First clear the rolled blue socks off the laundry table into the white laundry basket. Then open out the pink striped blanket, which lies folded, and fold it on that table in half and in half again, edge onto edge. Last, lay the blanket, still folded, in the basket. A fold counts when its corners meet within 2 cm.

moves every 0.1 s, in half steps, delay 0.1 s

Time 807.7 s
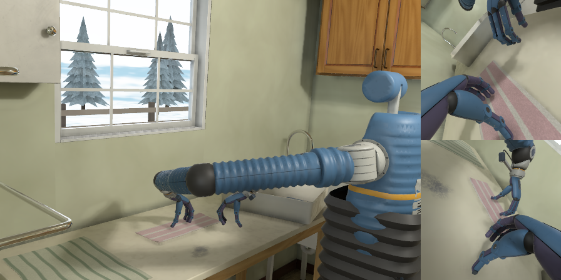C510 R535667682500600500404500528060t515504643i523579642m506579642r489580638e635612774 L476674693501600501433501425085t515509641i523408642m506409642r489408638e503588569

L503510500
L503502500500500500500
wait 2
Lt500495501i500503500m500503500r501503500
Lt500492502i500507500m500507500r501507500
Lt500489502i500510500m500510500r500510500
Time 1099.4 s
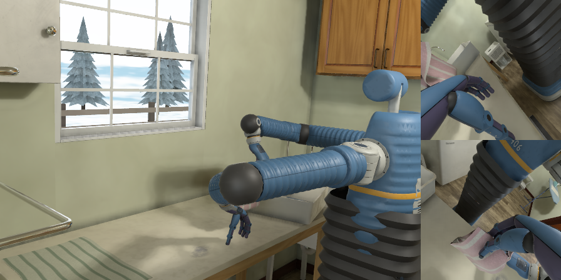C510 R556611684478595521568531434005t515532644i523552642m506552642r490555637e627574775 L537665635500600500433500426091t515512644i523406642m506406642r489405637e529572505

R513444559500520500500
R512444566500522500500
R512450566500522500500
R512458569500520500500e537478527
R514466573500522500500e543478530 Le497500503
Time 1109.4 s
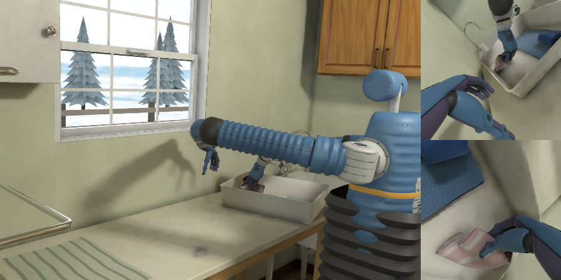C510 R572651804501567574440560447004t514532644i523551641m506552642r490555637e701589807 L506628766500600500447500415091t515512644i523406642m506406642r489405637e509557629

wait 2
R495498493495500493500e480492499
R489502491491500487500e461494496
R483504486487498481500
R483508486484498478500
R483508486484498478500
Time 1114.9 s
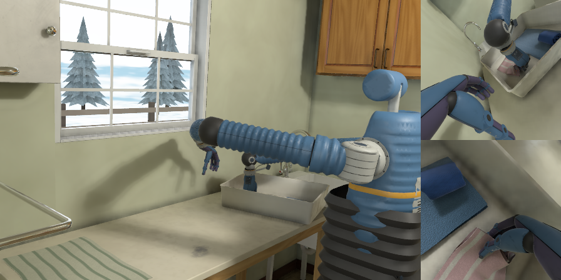C510 R572670790533579552469561427004t515532644i523551641m506551641r490562637e677595801 L506628766500600500447500415091t515512644i523406642m506406642r489405637e509556629

R504508495503500505500
R504508495503500505500
R503508497503500505500
R503504497
R500500497502500501500
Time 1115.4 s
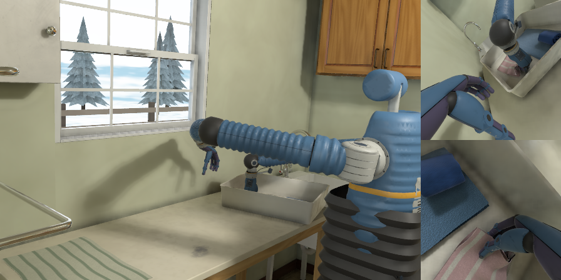C510 R572673789529579554466562429004t515532644i523552641m506551641r490562637e680596801 L506628766500600500447500415091t515512644i523406642m506406642r489405637e509556629

Rm499495497
Rr499501501
R501498498
Rr499502501
Rt500501500i500501501m501501500r500498501
R503496500502502501500t500494500i500506501m501507501r501494500
R503494503502502504500t500489500i500510501m501512502r501498500
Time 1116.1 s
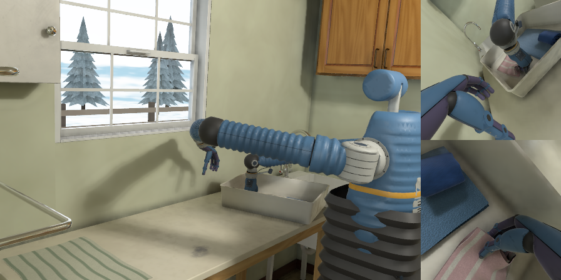C510 R572673789529579554466562429004t515532644i523552641m505550641r489562638e680597801 L506628766500600500447500415091t515512644i523406642m506406642r489405637e509556629

R505494504t500484500i500513500m500515501r500504499
R503494503t500487500i500511500m500520501r500510500
R503494503t500489500i500509500m500523501r500511500
Rt500491500i500509500m500524502r500512500
R503498500m500524502
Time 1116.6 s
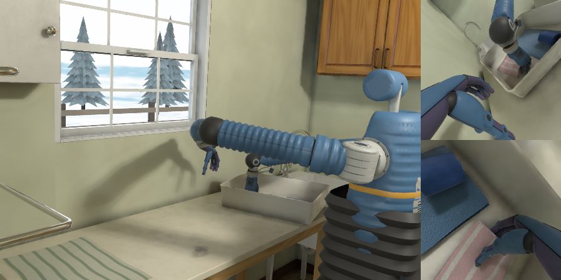C510 R573671791528579555464561430036t515515644i523568642m506564639r490567638e682596802 L506628766500600500447500415091t515512644i523406642m506406642r489405637e509556629

R503500500m500522502
R503500503m500520503r500501500
R503502503m500518503
R503502503
R503502503m500514503
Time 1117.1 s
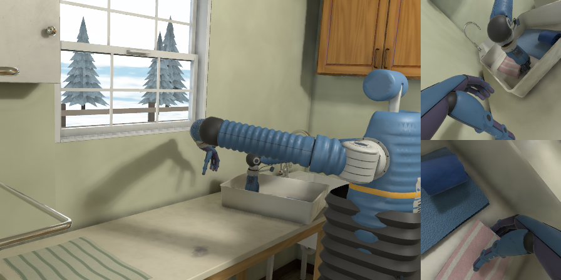C510 R573670792527580554463561429052t515509644i523574642m506577641r490575638e683596802 L506628766500600500447500415091t515512644i523406642m506406642r489405637e509557629

R503502503m500512503
R504502501m500510503
R503502500m500508502
R502502501m500506502
Rm500504502
Rm500503502
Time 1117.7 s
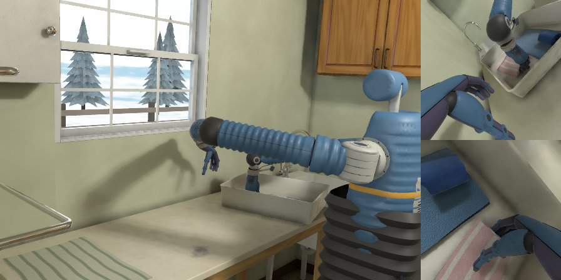C510 R573670792527580554463560429054t515509644i523574642m506581643r490575638e683595802 L506628766500600500447500415091t515512644i523406642m506406642r489405637e509557629

Rm500501502
Rm500500501
Rm500499501
R503502500m500499500
R501498496m500499500
R498496490m500499500
R492494482500500500500m500499500e480496496
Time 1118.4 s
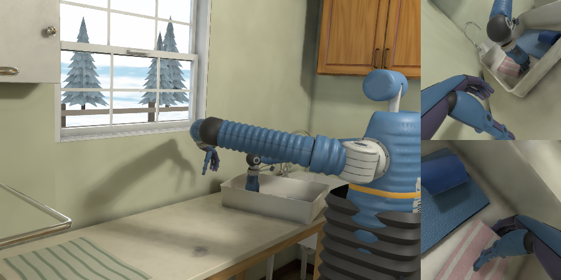C510 R573670792528579554463561429052t515509644i523574642m506577643r490575638e683595802 L506628766500600500447500415091t515512644i523406642m506406642r489405637e509557629

R490494475497500500500
R490496475496500502500m500498499
R491498477
R495496485
hold
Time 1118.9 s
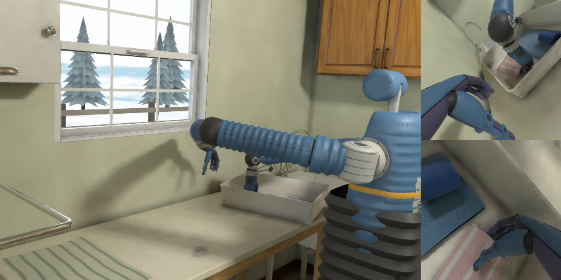C510 R571670787527581552463559428051t515509644i523574642m506575643r490575638e681595802 L506628766500600500447500415091t515512644i523406642m506406642r489405637e509556629

hold
R498498493490498505500
R495500488481498510500
R495500485475500513500
R495502485471500515500
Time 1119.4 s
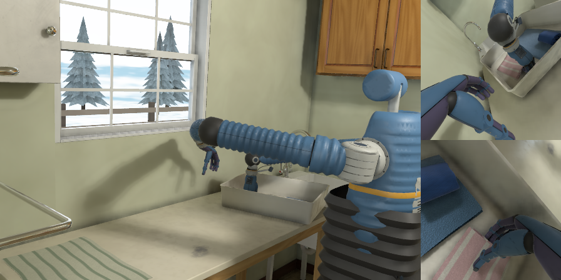C510 R570670785525584549462555425051t515509644i523574642m506574642r490575638e682597802 L506628766500600500447500415091t515512644i523406642m506406642r489405637e509557629

R495502488475500513500
R497500492481500510500
R498498493
hold
hold
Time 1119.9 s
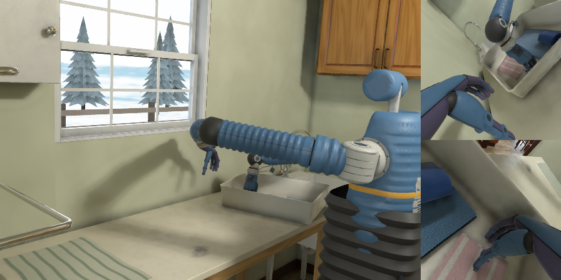C510 R568672781516594530458534416051t515509644i523574642m506574642r490575638e687602802 L506628767500600500447500415091t515512644i523406642m506406642r489405637e509557629

hold
R503476497 L501492477
R503456497 L502488454500498500500
R501444498e496476505 L503482429e484484439
R501442498e496476505 L505478412500498500500e482478423
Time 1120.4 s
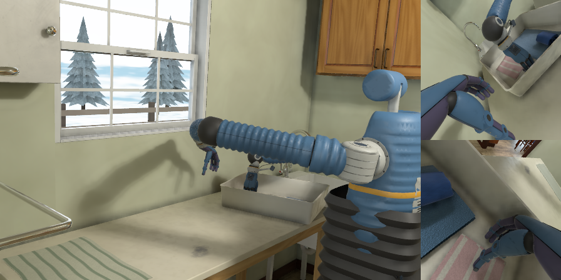C510 R568668781515594530458534416051t515509644i523574642m506574642r490575638e687601802 L506628762500600500448500415091t515512644i523406642m506406642r489405637e508556624

R503436500499500502500e499476504 L506476402500498500500e482482413
R503428500497500503500 L506474399500496500500e485486410
R503416505496500502500 L504478400e489488409
R505408507496500502500 L506478402498498499500e492492411
R506400508495502503500 L506474402500498497500e495496411
